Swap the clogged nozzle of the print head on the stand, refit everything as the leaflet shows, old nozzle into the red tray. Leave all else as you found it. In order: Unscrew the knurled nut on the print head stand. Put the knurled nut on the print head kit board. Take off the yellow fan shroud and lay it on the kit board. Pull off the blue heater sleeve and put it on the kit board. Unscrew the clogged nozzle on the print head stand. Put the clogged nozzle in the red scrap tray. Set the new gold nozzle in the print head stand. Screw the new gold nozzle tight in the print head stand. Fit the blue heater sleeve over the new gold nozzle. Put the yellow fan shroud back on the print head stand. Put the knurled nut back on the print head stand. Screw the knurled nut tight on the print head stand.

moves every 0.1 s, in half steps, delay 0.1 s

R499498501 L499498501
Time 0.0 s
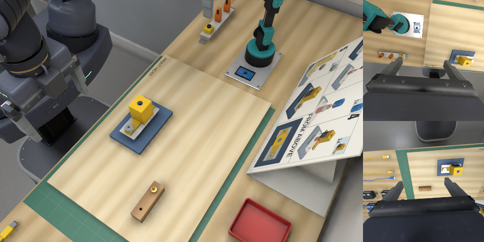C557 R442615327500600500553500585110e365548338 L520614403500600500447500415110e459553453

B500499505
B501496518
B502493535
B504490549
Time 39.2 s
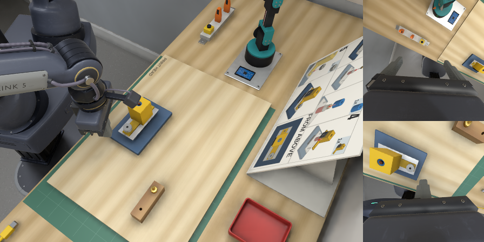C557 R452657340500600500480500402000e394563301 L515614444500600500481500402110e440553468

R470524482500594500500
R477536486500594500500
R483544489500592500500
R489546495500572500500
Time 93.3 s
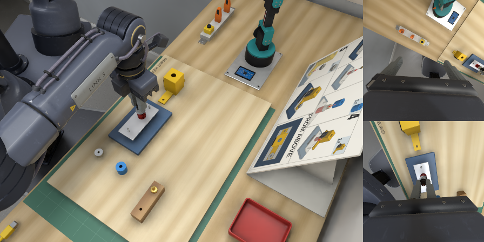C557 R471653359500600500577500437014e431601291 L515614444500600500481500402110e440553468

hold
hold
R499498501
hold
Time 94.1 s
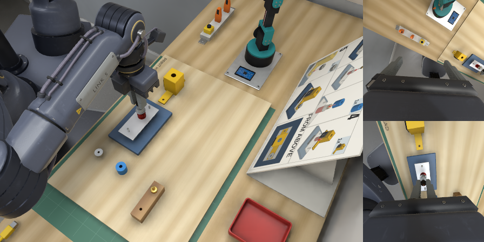C557 R471650359500600500580500440014e433604291 L515614444500600500480500402110e440553468

R540476458500540494500e483488492
R557484438501564490500e476488488
R570492428503582489500e477492486
R572496425504594487500e480490489
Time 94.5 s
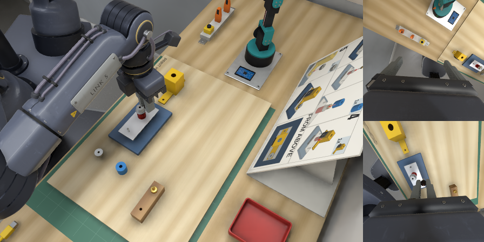C557 R479645350504600500560498420014e429601290 L515614444500600500481500402110e440553468

R567498431507596487500e484490493
R565498435508598486500e487490496
R563500438510598484500e491494497
R559498443512596484500e497500497
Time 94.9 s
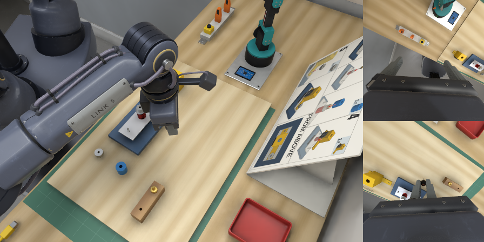C557 R492645337511599499502499400014e426599288 L515614444500600500480500402110e440553468

R557498444515596484500e499502499
R556498443518596484500e503504500
R557498441520596486500e504506501
R558498440522596486500e509506503
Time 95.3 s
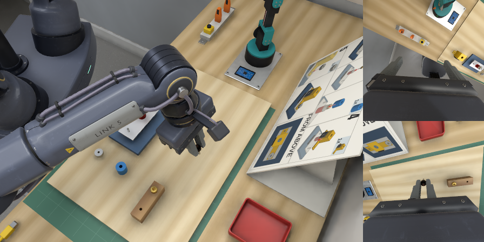C557 R507645323522598498430514430014e425599288 L515614444500600500481500402110e440553468

R560498441524596484500e510508504
R559498443527592484500e514512505
R563500438529594484500e520516508
R567506437529592484500e527522512
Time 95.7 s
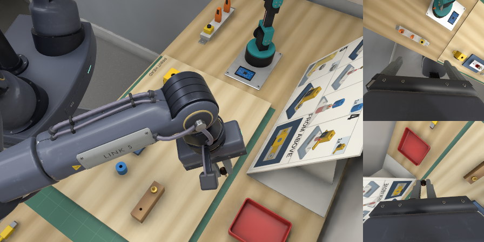C557 R519645309530595497405530495014e428601288 L515614444500600500481500402110e440553468

R567516437529588484500e531528514
R560534441529578484500e531536511
R549548450527566487500
R529546470518544490500
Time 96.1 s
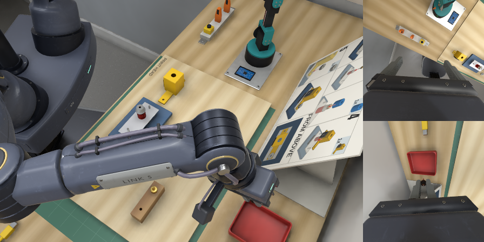C557 R533649296538592496426533559014e434607291 L515614444500600500480500402110e440553468

R511534489510524493500
R500518497504510499500
hold
R499498504500500500500
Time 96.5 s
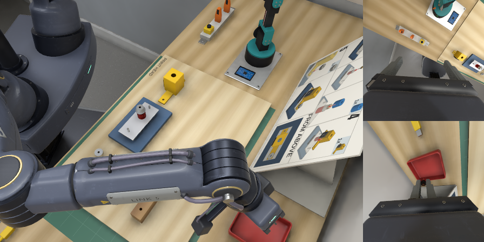C557 R537657291542591496443530577014e435611291 L515614444500600500480500402110e440553468

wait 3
R499498501
hold
R499498504
hold
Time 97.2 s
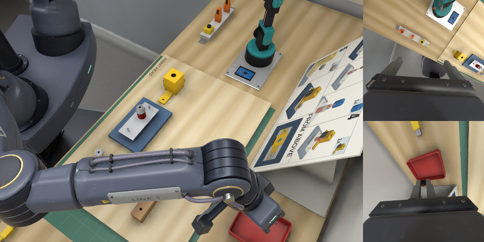C557 R537657291542591496443530577014e435611291 L515614444500600500480500402110e440553468

hold
hold
R501510499
R504526499
R504544499
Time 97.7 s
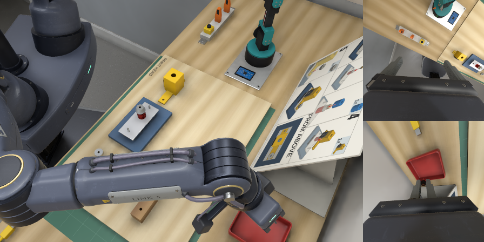C557 R538658292542591496443530577014e435612291 L515614444500600500480500402110e440553468

R503550497e507532498
R501540499e504528499
R500526500e503518500
Re500510500
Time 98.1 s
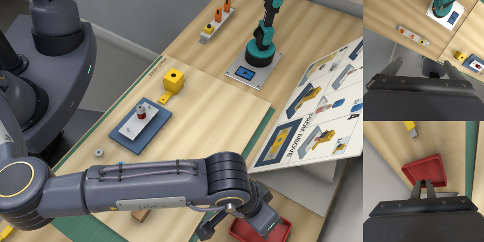C557 R539667291542591496443529577014e436617291 L515614444500600500480500402110e440553468

R499502501
hold
hold
R497498500500500500517
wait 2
